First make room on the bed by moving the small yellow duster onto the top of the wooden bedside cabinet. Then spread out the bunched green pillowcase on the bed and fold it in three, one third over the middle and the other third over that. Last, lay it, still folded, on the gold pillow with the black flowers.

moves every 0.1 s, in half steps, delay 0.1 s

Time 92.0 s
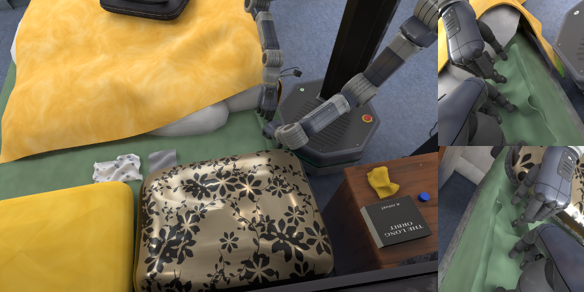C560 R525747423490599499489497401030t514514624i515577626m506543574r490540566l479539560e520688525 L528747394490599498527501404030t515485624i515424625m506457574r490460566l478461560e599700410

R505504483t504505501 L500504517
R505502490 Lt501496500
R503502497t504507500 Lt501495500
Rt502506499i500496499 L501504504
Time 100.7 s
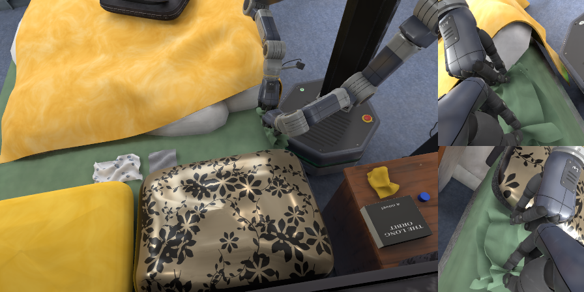C560 R525732420490599498489497401000t511538623i517551624m507545563r490543556l478542551e518689523 L528731396490599498527501404000t514469623i518455624m506455563r490457556l478458551e597699410

R501468502 L502470499
R502480499 L502480499
R500490500 L502490499
L502496499
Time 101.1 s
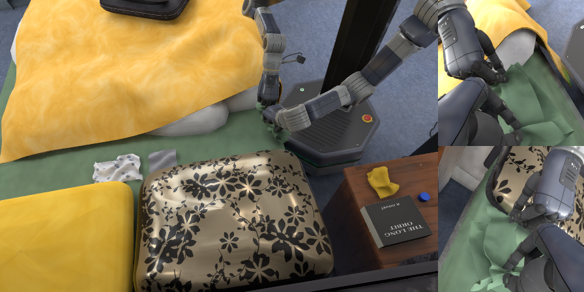C560 R524726420489599499489498401000t511538623i517551624m507545563r490543556l478542551e517689522 L528726396490599499527501404000t514469623i518455624m506455563r490457556l478458551e596698410

hold
hold
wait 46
R503504501 L501504502
R501512504 L501510504
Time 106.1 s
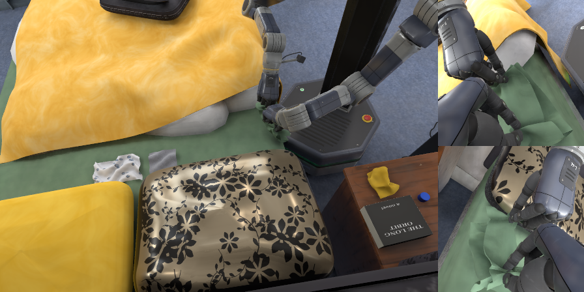C560 R524726420489599499489498401000t511538623i517551624m507545563r490543556l478542551e518689522 L528726396490599499527501404000t514469623i518455624m506455563r490457556l478458551e596698410

R500520506 L503520508
R501526508 L501528510
R500532511 L500532511
R500534513 L500532511
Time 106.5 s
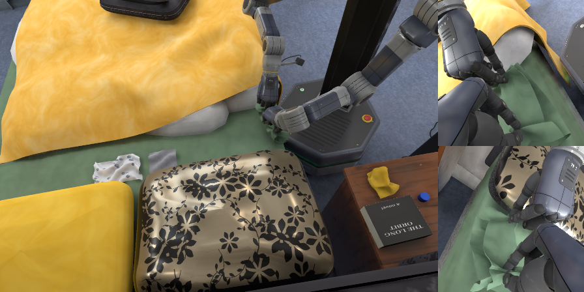C560 R524732422489599499489498401000t511538623i517551624m507545563r490543556l478542551e518687525 L527732398490599499527501404000t514469623i518455624m506455563r490457556l478458551e598699411

R500534513 L500532511
R500532511 L500532511
R500534511e497490510 L502534512
R501534510e499492509 L502534512
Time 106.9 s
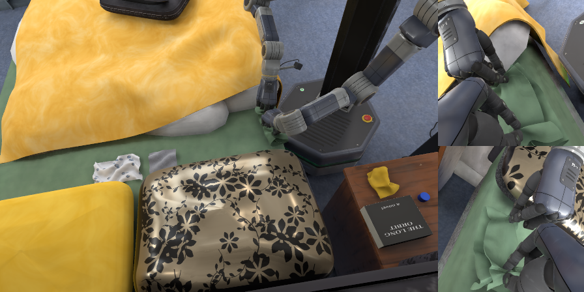C560 R523740424489599499489498401000t511538623i517551624m507545563r490543556l478542551e519686528 L527740400490599499527501404000t514469623i518455624m506455563r490457556l478458551e600700412

R501532510 L501532508
R501530508 L500530506
R502522506 L500522506
R501514504 L501514504
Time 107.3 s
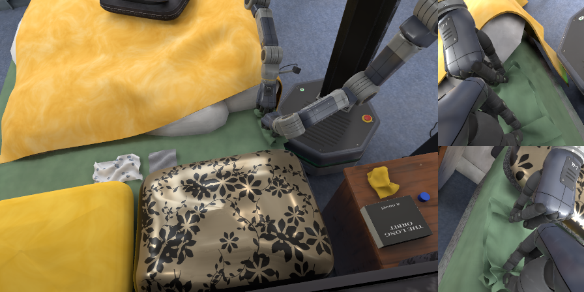C560 R523746426489599499489498401000t511538623i517551624m507545563r490543556l478542551e520685529 L527746402490599499527501404000t514469623i518455624m506455563r490457556l478458551e601701412

L503506501
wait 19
R501502502i503483492
R501502504t506513496i502489495m500500502r500499502l500500501
Rt505502500i500502500m500499504r500498506l501498505
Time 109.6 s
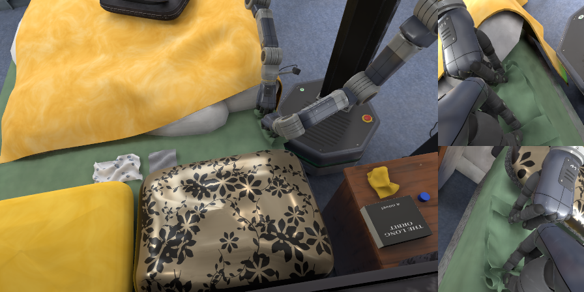C560 R523747426489599499489498401000t511538623i518551625m507545563r490543556l478542551e521685529 L527747402490599499527501404000t514469623i518455624m506455563r490457556l478458551e601701412

R502502506t504496501i498508501m499499510r500498509l501497506
R502502506t504493501i498511501l501498506
R502500506t504491501i498511500r500500504
R502500506t503490501m500500502r500500502
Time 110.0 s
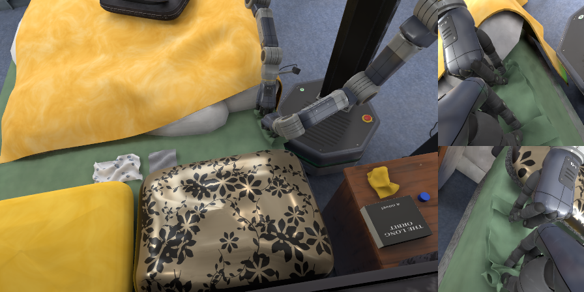C560 R523747427489599499489498401000t513536623i516559625m506544572r490540564l479539557e521685530 L527747402490599499527501404000t514469623i518455624m506455563r490457556l478458551e601701412

R502500506t502490501m500500501l500500501
R501500504t501489500i500505500
R501502504t501491500
R501502504t500491500i500506501
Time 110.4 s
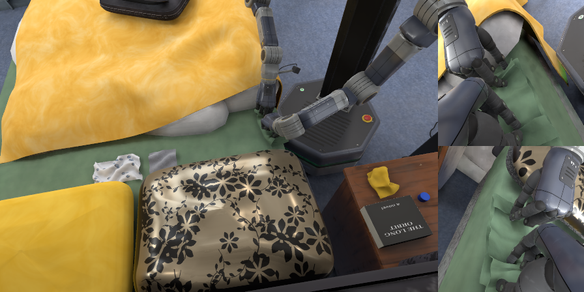C560 R523747428489599499489498401018t516522624i515568625m506544574r490540566l479539559e521684531 L527747402490599499527501404000t514469623i518455624m506455563r490457556l478458551e601701412

R502502506i500504500
Rt500492500i500506500
R501502504t500494500i500506500
R501504504t499496500i499505500
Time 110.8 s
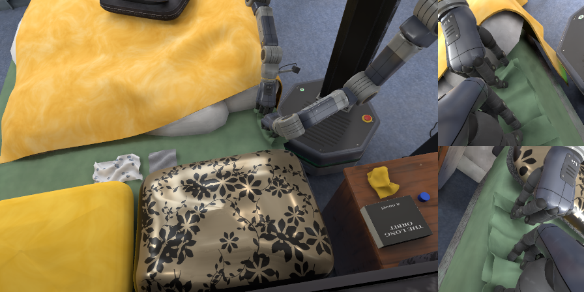C560 R524747429489599499489498401028t516515624i515573625m506544574r490540566l479539559e521683532 L527747402490599499527501404000t514469623i518455624m506455563r490457556l478458551e601701412

Rt499497500
Rt499504500i500496500
R501502502t500510499i501490499m500500497r500500497l500501498
Rt501515498i502486497l501500497
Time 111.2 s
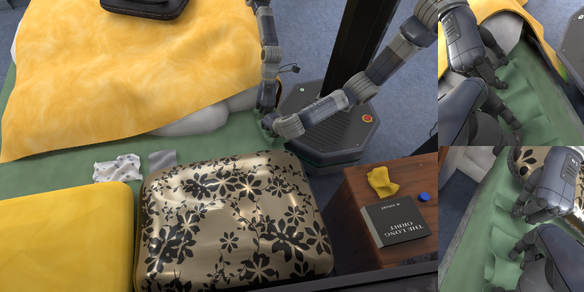C560 R524748429489599499489498401025t515517624i515572625m506544573r490540565l479539559e521683532 L527747402490599499527501404000t514469623i518455624m506455563r490457556l478458551e601701412

Ri501489498m500500497r500500497l501501497
Rt500506500i500496500m500500497r500500497l501501497
Rt499500501i499501501m500500497r500500497
Rm500500497r500500497l500500498
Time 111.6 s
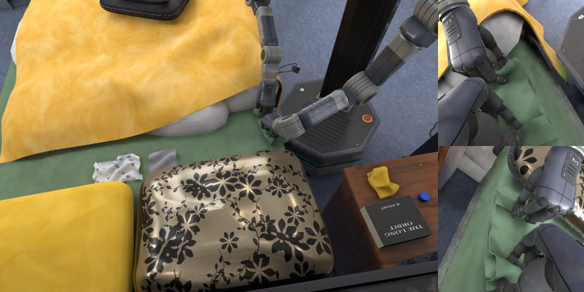C560 R524748429489599499489498401010t516528623i516563624m506544569r490540562l479540555e521683532 L527747402490599499527501404000t514469623i518455624m506455563r490457556l478458551e601701412

Rr500501498l500501499
Ri500501501r500501500
Rt500498501i500502501m500500502r500501501l500500501
R500496500m500500503r500500502l500499502
R500490500m500500502l501499502
R502478499t499498500i499501500m500500502r500500502l500500502
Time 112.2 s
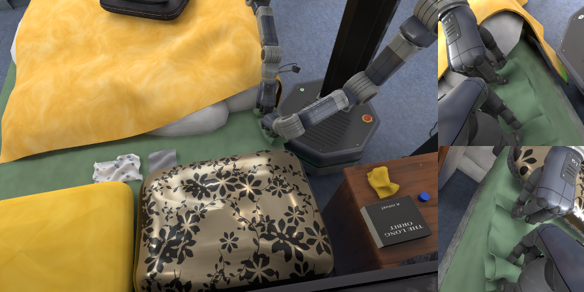C560 R523747429489599499489498401013t515527624i516566625m506544569r490541561l479540555e521683532 L527747402490599499527501404000t514469623i518455624m506455563r490457556l478458551e601701412

R504468499i499501500m500500502r500500502l500500502
R507462502498502505500t500499500i500502500m500500502r500499503l500499503
R511460507493506511500t500501500i500500501m500500504r500499503l500499503
R519460512489512517500t500504500i500496500
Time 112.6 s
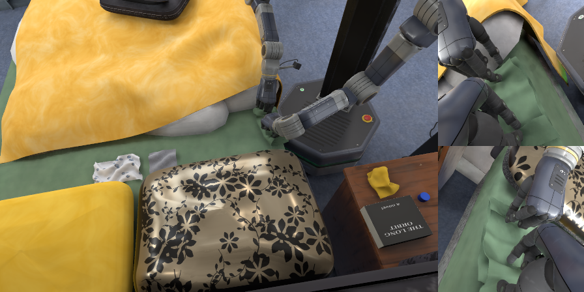C560 R524740429487599498488496401015t515525624i515568625m506543571r490540564l479539558e524682534 L527747402490599499527501404000t514469623i518455624m506455563r490457556l478458551e601701412

R522460515486516522500e572502530 L500498500
R522462514487516524500t500504501i500495500e571498526 L496496499
R522466514488514521500t500503500 L489492498
R516474509491510516500i500497499 L482488496
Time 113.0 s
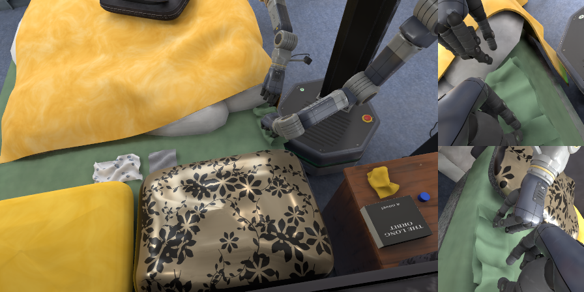C560 R528732432471595491479484404008t515530624i515563626m506543574r490540566l478539560e540681541 L526747402490599499527501404000t514469623i518455624m506455563r490457556l478458551e600700412

R510486505495506510500i500499500 L475484496
R505494502498502505500t500501500 L469484496
L466486495
L466492495
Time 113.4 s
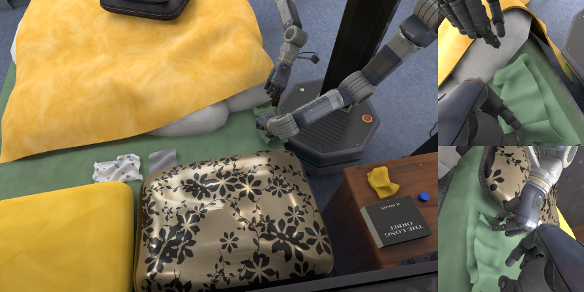C560 R529729433465593488476479405006t515532624i515562626m506543574r490540566l478539560e544681542 L520744401490599499527502404000t514469623i518455624m506455563r490457556l478458551e594697410

L465498497
L465500497
L467498497
L474498499
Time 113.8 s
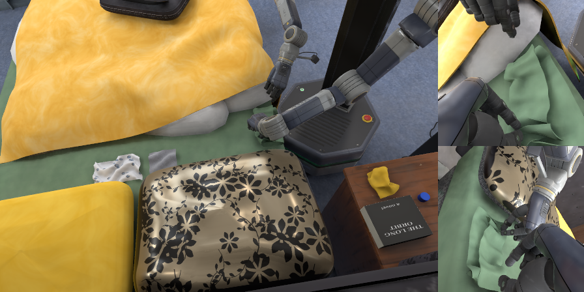C560 R529729433465593488476479405005t515532624i515562626m506543574r490540566l478539560e543681542 L513743400490600499527501404000t514469623i518455624m506455563r490457556l478458551e589693408

L483500500
L493500498
hold
hold
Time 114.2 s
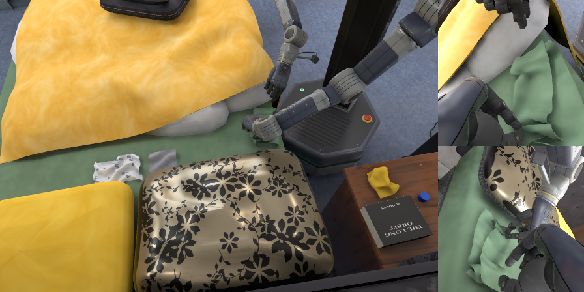C560 R529729433465593488476479405005t515532624i515562626m506543574r490540566l478539560e543681542 L509744400490599499527501404000t514469623i518455624m506455563r490457556l478458551e585689406

hold
L501498502
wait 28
L502500499t503481494
L501500497t502485496i502510495m500501503r500501502l500501501
L502502495t501494499i499494500m500502507r500502506l501501503
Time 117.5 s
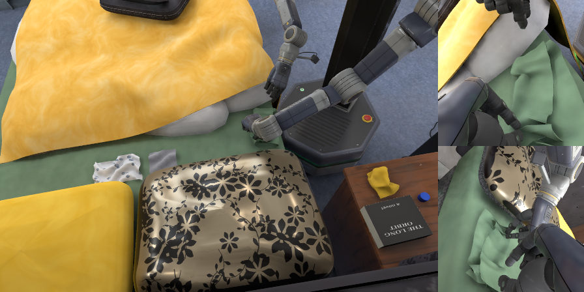C560 R529729433465593488476479405005t515532624i515562626m506543574r490540566l478539560e543681542 L509744400490599499527501404000t514469623i518455624m506455563r490457556l478458551e585689406

L504502494t501498501i498486502m500500508r500501506l501502508
L504504492t501507501i497480501m500500506r500501504l500501505
L502504493t501504501i498487501m500500505r500500502
L502502493t500508500i499489500m500500502r500500502l500500502
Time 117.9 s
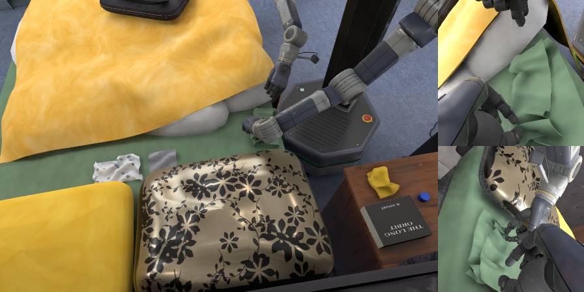C560 R529729433465593488476479405005t515532624i515562626m506543574r490540566l478539560e543681542 L509744399490599499527501404004t515467624i516441625m507456571r490459562l479460557e585689405

L502500493t500503500i500496500m500500502r500500502
L502500493t500508500i500493500r500500502
L502498495t500504500i500497500r500500502
L502498495t500507500i500494500r500501501
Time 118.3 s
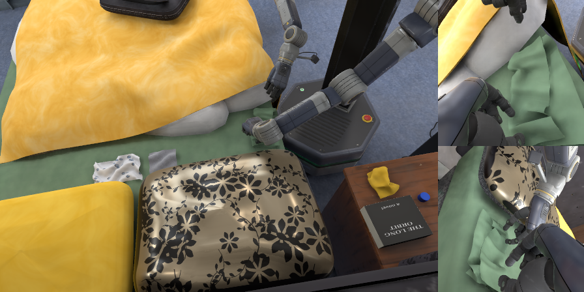C560 R529729433465593488476479405005t515532624i515562626m506543574r490540566l478539560e543681542 L509745397490599499527501404018t515476624i515430625m507457574r490459565l478460559e585688404

L502498495r500501501
L502498495
L502496495
L505492496
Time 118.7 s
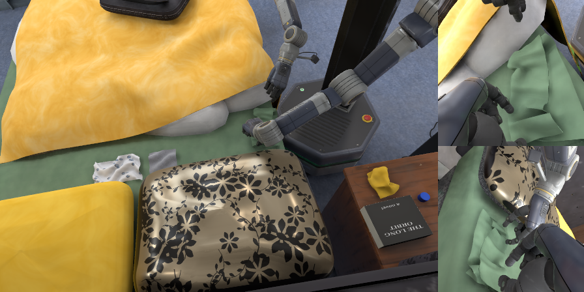C560 R529729433465593488476479405005t515532624i515562626m506543574r490540566l478539560e543681542 L509745396490599499527501404025t515481624i515425625m507457574r490460566l478460559e585688404

L508484497t500496500i500503500
L515474499m500500499
L519466500t501490499i501508499m500500497r500499498l501500499
L527462499t500496500i500504500m499500500r499500500l500501501e511514513
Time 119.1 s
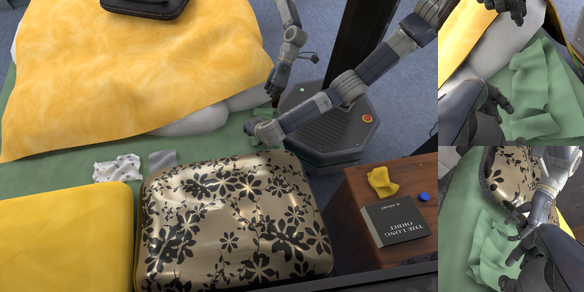C560 R529729433465593488476479405005t515532624i515562626m506543574r490540566l478539560e543681542 L511741395490599498527501404020t515478624i515428625m507457574r490460566l478460559e587690405

L531460498t500498500i500503500r500500501
L529468498t499499501i499502501m500500502l500500501
L523476500t500496499i500505499m501500500r500500499l501500499
L515486501t500499500i500502500m500500501r499500500l501500500
